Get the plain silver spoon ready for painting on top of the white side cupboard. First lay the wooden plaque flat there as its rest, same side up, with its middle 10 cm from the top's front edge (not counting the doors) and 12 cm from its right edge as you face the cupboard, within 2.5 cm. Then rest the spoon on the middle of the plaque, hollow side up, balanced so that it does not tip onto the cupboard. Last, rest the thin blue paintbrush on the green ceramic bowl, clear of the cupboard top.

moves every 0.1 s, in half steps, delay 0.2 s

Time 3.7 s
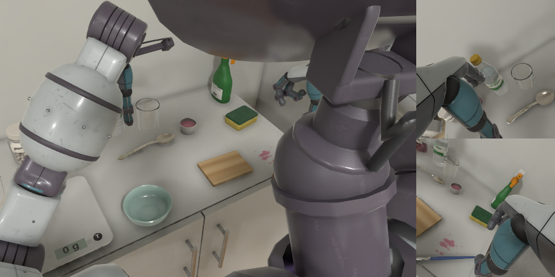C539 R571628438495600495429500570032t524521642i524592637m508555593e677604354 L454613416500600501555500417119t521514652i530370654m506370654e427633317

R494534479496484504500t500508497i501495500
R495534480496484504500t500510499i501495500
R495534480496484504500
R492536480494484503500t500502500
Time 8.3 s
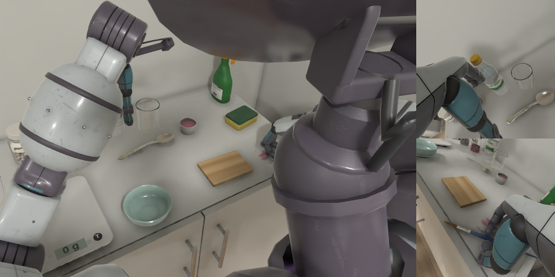C539 R567660423492598481409500541002t524541633i527573635m508554593e675615346 L454613416500600501555500417119t521514652i530370654m506370654e427633317

Rt500504500
Rt500504500i501495500
Rt499500500i500499500
Rt500501499i500499499m500500499
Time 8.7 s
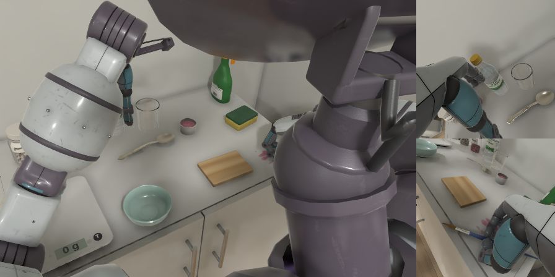C539 R567660423492598481409500541000t524544633i528568636m508554593e675615346 L454613416500600501555500417119t521514652i530370654m506370654e427633317

R500496500t500502498i500498498m500500496
R500490500
R500480500t501504499i501496499m500500496
R500472500m500500496
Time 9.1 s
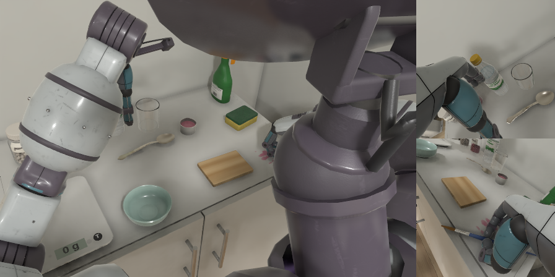C539 R567659423492598481409500541000t524545633i528568635m508554590e675615346 L454613416500600501555500417119t521514652i530370654m506370654e427633317

R500468500t501505498i501495498m500500496
R499468499t500506498i500494497m500500496
R499472499m500500496
R500478500i501494497m500500496
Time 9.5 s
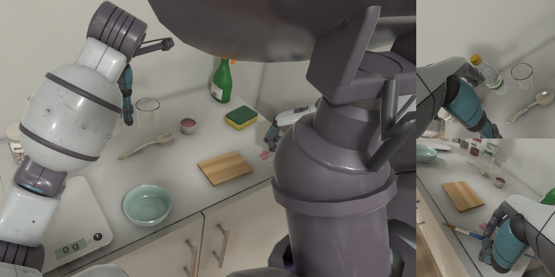C539 R567653423492598481409500541000t525545633i528567636m508555585e676613348 L454613416500600501555500417119t521514652i530370654m506370654e427633317

R500488500m500500496
hold
Rm500501497
hold
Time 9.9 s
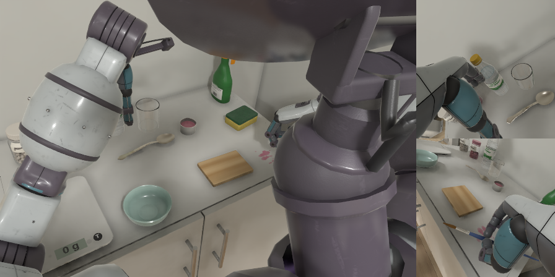C539 R566650423492598481409500541000t524545633i527567636m509555580e676612348 L454613416500600501555500417119t521514652i530370654m506370654e427633317

hold
Le485490498
Le459470494
Le441452489
Le434442487
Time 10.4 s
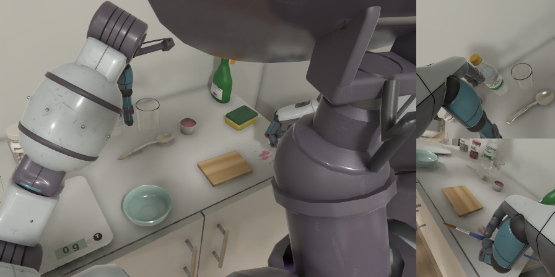C539 R567650423492598481409500541000t524545633i527567636m509556579e676612348 L455613416500600501555500417119t521514652i530370654m506370654e423630317

Le437440488
Le440438488
Le445438488
Le463456493
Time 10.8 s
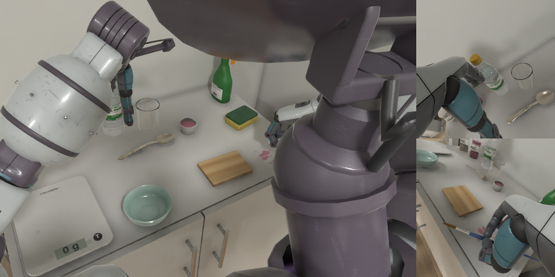C539 R567650423492598481409500541000t524545633i527567636m509556579e676612348 L455613416500600501555501417119t521514652i530370654m506370654e411618314

hold
L500502500
R501500501
hold
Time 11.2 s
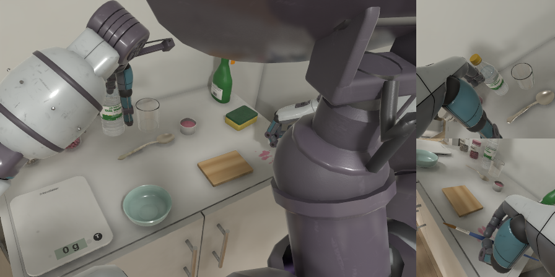C539 R567650423492598481409500541000t524545633i527567636m509556579e676612348 L455613416500600501555500417119t521514652i530370654m506370654e406613313

hold
R498490513500496500500 L517506498t500498501i500502501m500503500
R495480527500490500500 L540516496t500496501i500505501m500505500
R493470545500484500500 L567526496500502500500i500504501m500505500
R492468556500480500500 L581532496t500495501i500505500m500505500
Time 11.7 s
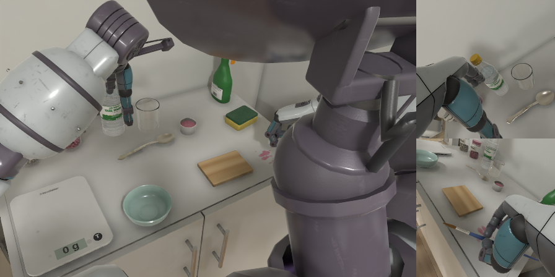C539 R566649425492598481408500540000t524545633i527567636m509556579e676610352 L456614416501600501555500417119t521512652i530372654m506371654e408614314

R491466558501478501500 L579530498500502500500t500495501i500502500m500501500
R491472552501480501500e485436566 L570526496t500488502i500506501m500503500e532512523
R492478548500482500500e483442559 L560522494500502500500t500499500i500501500m500501500e520502519
R492480548500484500500e478458553 L557522494t500495501i500504501m500503500e509488519
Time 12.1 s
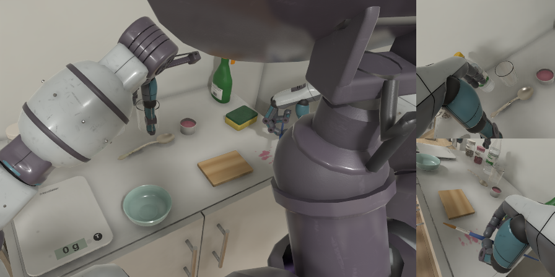C539 R565643435495598480403500526000t524545633i527567636m509556579e672599366 L471620415500600501554500416109t522506654i530377655m506376654e415618319

R493486545500484503500e473480547 L555522495t500505499i500498499m500501500e502476520
R494488546501484501500e466500542 L555520498500502500500e499466523
R494490546501484501500e457524539 L555520498e500464524
R491490549500482500500e444540543 L558524495499502499500i500499500e503462527
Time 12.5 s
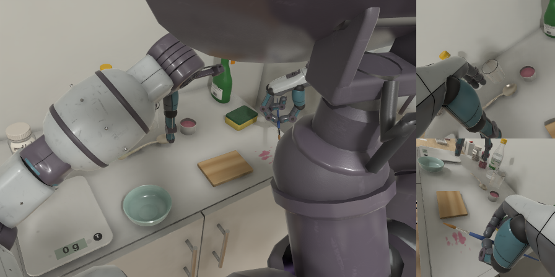C539 R563640445497598479401500514000t524545633i527567636m509556579e667594376 L483624414500600501554501416104t522503654i530380655m506378654e416614323

R491490555500480500500 L567526496499502499500e507456534
R489490559501478499500 L572528496e511450539
R490492563501476499500 L584532496500502500500e519440547
R489490565501474499500 L594536492e535444552
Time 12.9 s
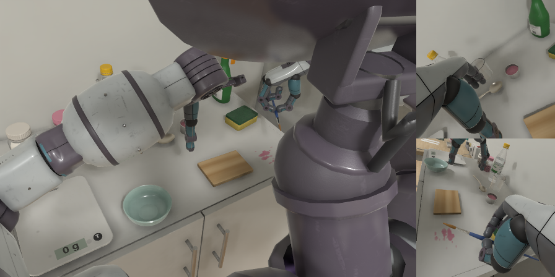C539 R562637455499598479400499501000t524545633i527567636m509556579e655602385 L496629413500600500552501415107t522506654i530378655m506378654e418605330

R490490560500476500500 L598544491499504499500e552478547
R491490552501480499500 L595550494e561514536
R493494539501486499500 L579554495
R495494527501490499500 L560554494
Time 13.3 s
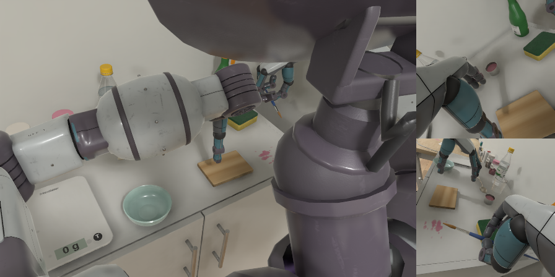C539 R560635468502598479401499484000t524545633i527567636m509556579e638605396 L515637412500600500551500414107t522506654i530378655m506378654e428600340

R497496514501494499500 L536548494
R500498506 L521540497501502499500
L508522500
hold
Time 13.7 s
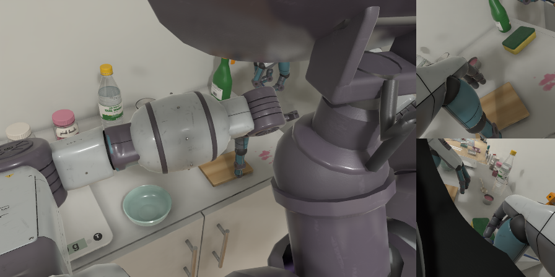C539 R559635473504598480403499477000t524545633i527567636m509556579e633605399 L526648411500600500551500414107t522506654i530378655m506378654e435606341

L500500500500500500500
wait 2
L500502500
L499506501
L499510501
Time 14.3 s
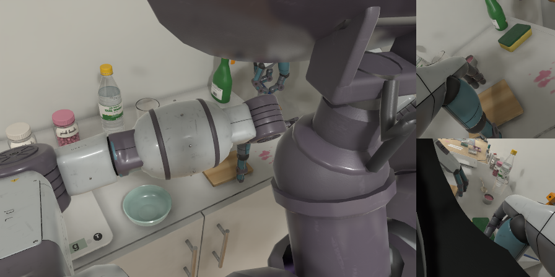C539 R559635473504598480403500477000t524545633i527567636m509556579e633605399 L526650411500600500550500414107t522506654i530378655m506378654e435607341

L500510503e500498500
L501510501e501496501
L501510501
L500512500
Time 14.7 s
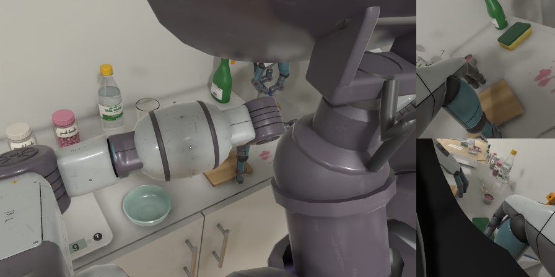C539 R559635473504598480403500477000t524545633i527567636m509556579e633605399 L526652412500600500550500414107t522506654i530378655m506378654e435607341

L500512500
L500512500
L500500500m500499500
hold
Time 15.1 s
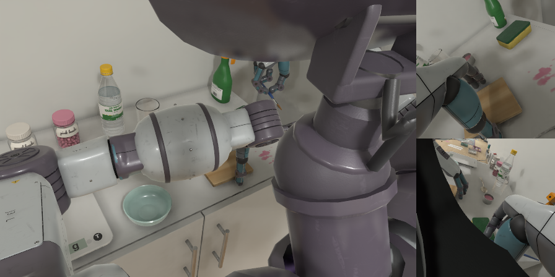C539 R559635473504598480403500477000t524545633i527567636m509556579e633605399 L526653412500600500550500414107t522506654i530378655m506378654e435608341

hold
hold
hold
hold
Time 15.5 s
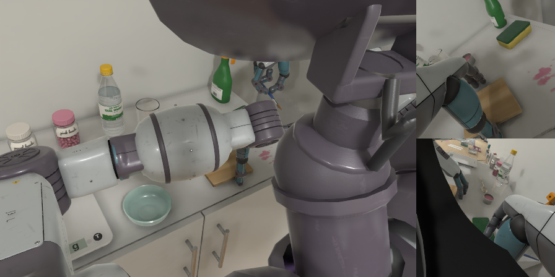C539 R559635473504598480403500477000t524545633i527567636m509556579e633605399 L526653412500600500550500414108t522506654i530378655m506378654e435608341

L499500499t500499500i500501500m500502501
Lt500496500i500505500m500506500
Ri501493496 L499500499t500492500i500508500m500509500
Lt500490500i500510500m500512500
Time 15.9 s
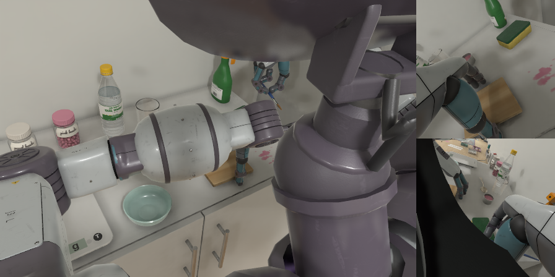C539 R559635473504598480403500477000t524545633i527567636m509556579e633605399 L526653412500600500550500414105t522505654i530380655m506379655e435608340

Lt500490500i500510500m500505500
Lt500501500i500504500m500505500
Lt500501500i500499500m500501500
Lt500494500i500503500m500503500
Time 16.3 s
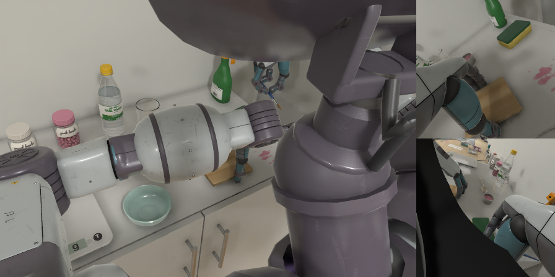C539 R559635473504598480403500477000t524545634i527567636m509556579e633605399 L526653412500600500550500414088t522497654i530389655m506388654e435608340

Lt500485500i500508500m500504500
Lt500481500i500512500m500506500
Lt500484500
Lt501482500i500513500m500509500
L500496500
L500492500
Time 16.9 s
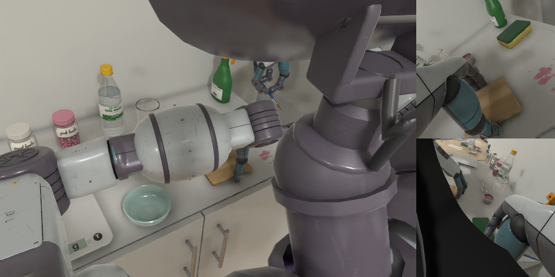C539 R559635473504598480403500477000t524545634i527567636m509556579e633605399 L526653412500600500550500414085t521495653i530390655m506389654e435608340

L500486500m500507499
L500484500
L500480500
L500480500
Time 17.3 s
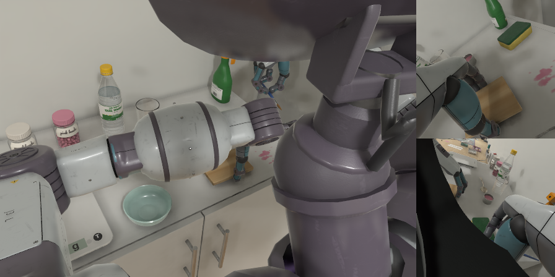C539 R559635473504598480403500477000t524545634i527567636m509556579e633605399 L526651412500600500550500414085t522495654i530390654m506390654e435607341

L500480500
L500486500
L500492500
hold
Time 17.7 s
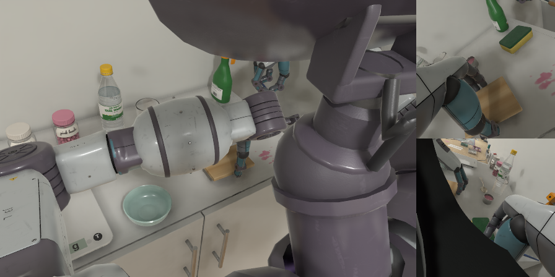C539 R559635473504598480403500477000t524545634i527567636m509556579e633605399 L526647412500600500550500414085t522495654i530390654m506390654e435606341

hold
L514498512e516492512
L532496525500498500500e533486524
L552494542e551460543
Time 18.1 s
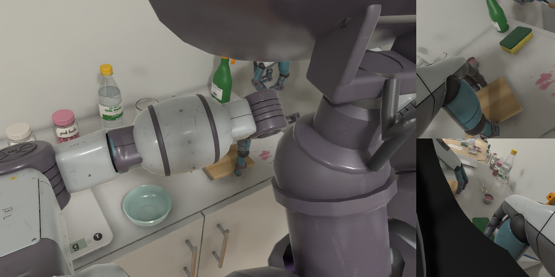C539 R559635473504598480403500477000t524545634i527567636m509556579e633605399 L527647412500600500550500414085t522495654i530390654m506390654e436605342

L563494551500496500500e563454548
L568492557e573464544
L567494552500498500500e576484536
L560500548501498501500e572494528
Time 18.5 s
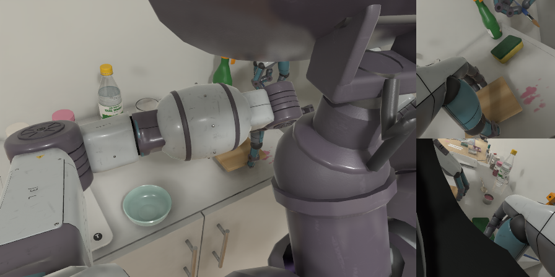C539 R559635473504598480403500477000t524545634i527567636m509556579e633605399 L539646422500600499552499415085t522495654i530390654m506390654e448598351

L553506543503498500500e566498521
L545514537501498499500e553502513
L537522528501498499500e544506509
L525528518
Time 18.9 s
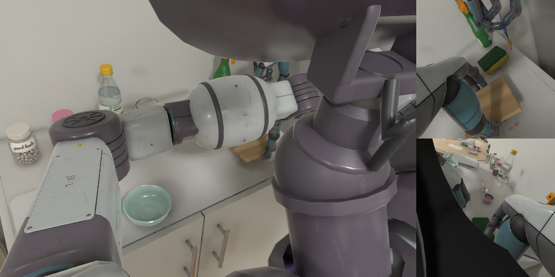C539 R559635473504598480403500477000t524545634i527567636m509556579e633605399 L550647431500600499553499416085t522495654i530390654m506390654e462597355

L516526512
L510522507
L507514505
L501508501
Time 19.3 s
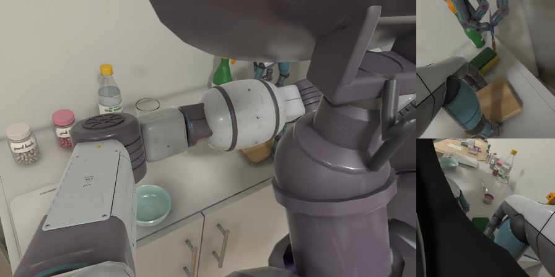C539 R559635473504598480403500477000t524545634i527567636m509556579e633605399 L554652434500600499554499416085t522495654i530390654m506390654e467599356

hold
hold
hold
L500500500500498500500t501491500i500506500m500504500
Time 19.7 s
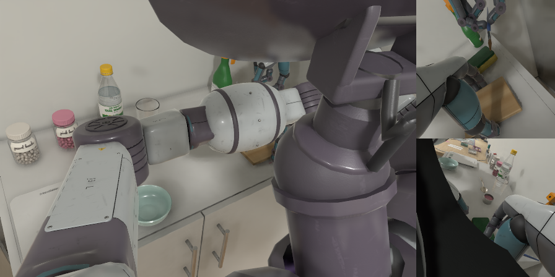C539 R559635473504598480403500477000t524545634i527567636m509556579e633605399 L554653434500600500554500416084t522495654i530390654m506390654e467600356

Lt500499500i500501500m500501500
L500500500500498500500t500501500i500499500m500499500
L500500500
Lt500500501i500499500m500498500
L500496500i500498500m500498500
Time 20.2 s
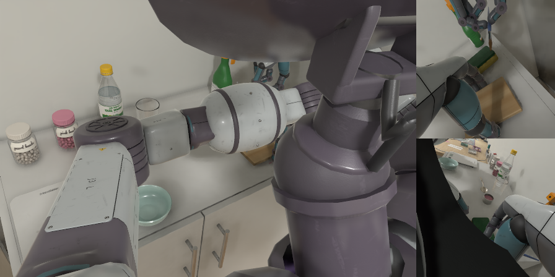C539 R559635473504598480403500477000t524545634i527567636m509556579e633605399 L554653434500600500555500417088t522498653i530389654m506389654e468600356

Rt500505498i501493495 L500480500t500504500i500494500m500494500
L500460500500502500500t500509499i500491500m500491500
L500446500t500507499m500493500e494470508
L499446501t500503500e494468508
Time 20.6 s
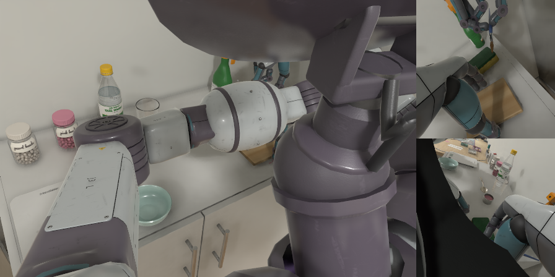C539 R559635473504598480403500477000t524545634i527567636m509556579e633605399 L554650434500600500555500416097t522501654i530383655m506383654e467598356

Rt500503499i501495497 L500464500
Rt500502499i501496498m500500501 Lt500499500
Rm500500503
hold
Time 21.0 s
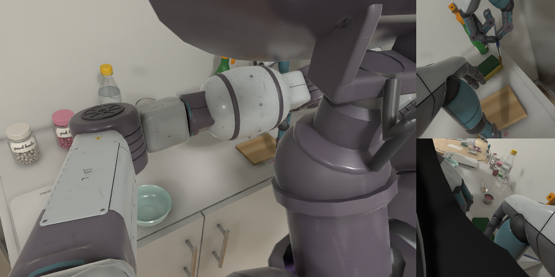C539 R559635473504598480403500477000t524545634i527567636m509556579e633605399 L554642434500600500554500416104t521504654i530380654m506380654e467594357

Rm500499503
Lt500501500i499500500m500501500
Lt500503500i498497500m500515499
Lt500506500i495494500m501549479
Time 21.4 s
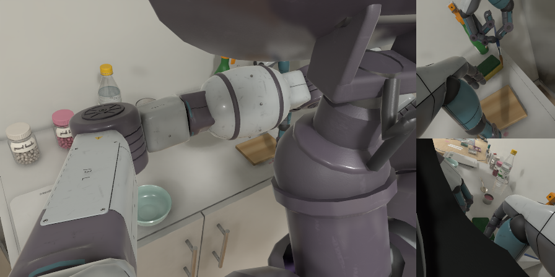C539 R559635473504598480403500477000t524545634i528567636m509555582e633605399 L554642434500600500554500416104t522504653i530380654m506380654e467594357

Lt500508499i493492499m502558456
Li494495498m502547443
Lt500504499m502520459
hold
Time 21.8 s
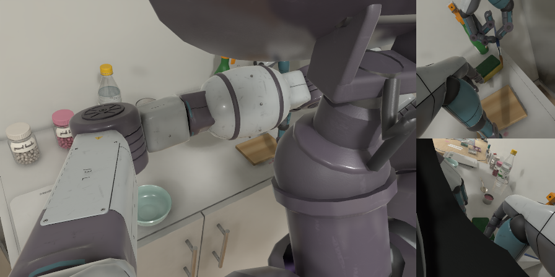C539 R559635473504598480403500477000t524545634i528567636m509554583e633605399 L554642434500600500554500416085t521512652i523372653m507440613e467594357

Lm500501494
hold
hold
hold
hold
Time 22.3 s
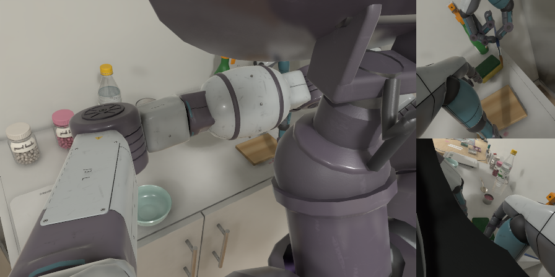C539 R559635473504598480403500477000t524545634i528567636m509554583e633605399 L554642434500600500554500416085t521514652i522371653m508446593e467594357

L494488500t500493502i499509502
L484474501500498500500t500490501i499513502e483468505
L466464499500496500500t500487501i500515501e466446507
L451464497500494500500t500488500i500512500e455454501
L432474494500492500500t500489500i500511500e441466492
L420486495499492499500t500489500i500510497e433458489
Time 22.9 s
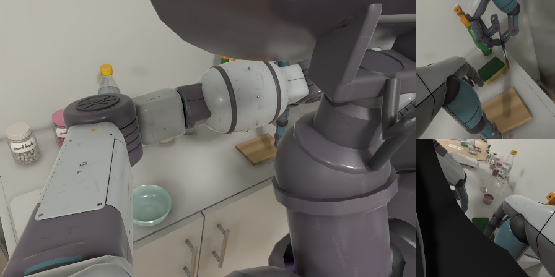C539 R559635473504598480403500477000t524545634i528567636m509554583e633605399 L550637434500600500556500417066t522502653i521386654m508446593e461587358

L411494495500490500500t500490499i501511491e428464484
L410498493499490501500t500490493i502510486e432482479
L411502492497490500500t502489486i503510484e433498475
L411500495497490500500t502490482i502509489e436500472
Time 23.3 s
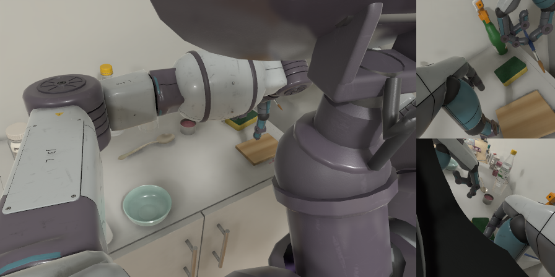C539 R559635473504598480403500478000t524545634i528567636m509554583e633605399 L534634433500600501561501421046t522489653i522400649m508446593e447581355

L410502493499490501500t502494488i502510495e438500471
L410500493500490500500t500494492i501510499e439498469
L410502493500490500500t500492497i501505500e440500468
L411500495500490500500t500490498i501504500e443498468
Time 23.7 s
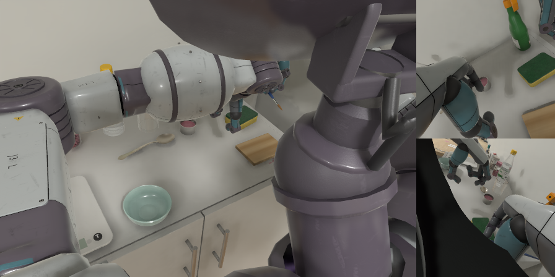C539 R559635473504598480403500477000t524545634i528567636m509554583e633605399 L515634431500600500566500425028t524478636i525413635m508446593e434581349

L413500494499490501500t500491500i500502500e445496467
L413500494499490501500t500497500e446496465
L411500495500490500500t500499500e448498464
L411506495500488500500t500499500e448500461
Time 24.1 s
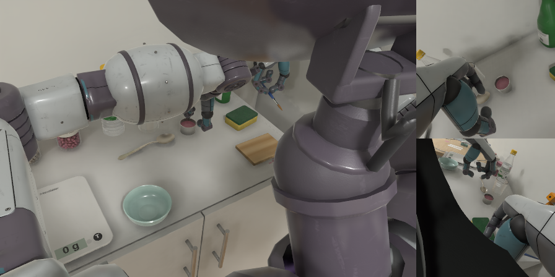C539 R559635473504598480403500477000t524545634i528567636m509554583e633605399 L497634430500600500571500430015t524467633i526418635m508446593e422580342

L415520494500490500500t500501500i500502500
L424536494499492501500t501498499i501504499m500500498
L444554495499494501500t501500500i500501500m501500500
L462562497500494500500t500498500i500499500m500500501e488530481
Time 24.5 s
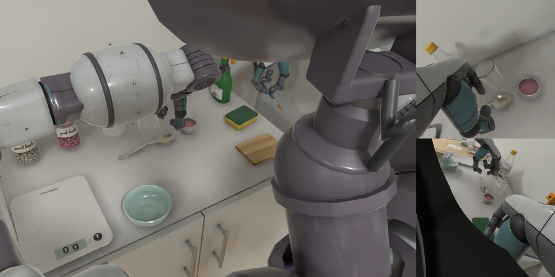C539 R559635473504598480403500477000t524545634i528567636m509554583e633605399 L480637429500600500576500435014t524467633i526419635m508446593e413582334

L479560498m500500501e493526487
L487552498e498522491
L493538498
L494526500
